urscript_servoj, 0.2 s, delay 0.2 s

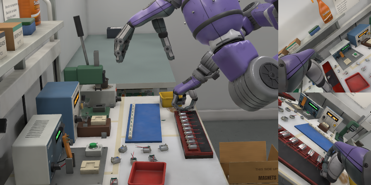R joints 90 84 -100 124 21 -38 70, 418 -309 33, 4 0 -100, 99 11 4, 0, tips 18 36 107, 19 53 108, 7 44 69, -10 41 60. L joints 94 42 -21 108 53 -115 31, 534 264 370, 0 0 -100, -100 0 0, 96, tips 15 12 123, 21 -106 124, 4 -106 125, -13 -107 122. Torso joints 405. Base. Camera 491 1248 570, 6 -96 -28, -100 -5 -3
servoj([1.5775, 1.4648, -1.7495, 2.1676, 0.3679, -0.6582, 1.2196]) # right
rq_move(255) # right
set_thumb([0.018, 0.036, 0.107]) # right
set_index([0.019, 0.053, 0.108]) # right
set_middle([0.007, 0.044, 0.069]) # right
set_ring([-0.010, 0.041, 0.060]) # right
servoj([1.6435, 0.7390, -0.3701, 1.8802, 0.9265, -2.0054, 0.5334]) # left
rq_move(0) # left
set_thumb([0.015, 0.012, 0.123]) # left
set_index([0.021, -0.106, 0.124]) # left
set_middle([0.004, -0.106, 0.125]) # left
set_ring([-0.013, -0.107, 0.122]) # left
set_torso([0.405])
set_base([0.000, 0.000, 0.0000])

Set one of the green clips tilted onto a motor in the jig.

servoj([1.5592, 1.4505, -1.7521, 2.1500, 0.3362, -0.6491, 1.2455]) # right
set_thumb([0.018, 0.038, 0.106]) # right
set_index([0.020, 0.051, 0.106]) # right
set_ring([-0.010, 0.042, 0.061]) # right
set_base([0.000, 0.000, 0.0001])
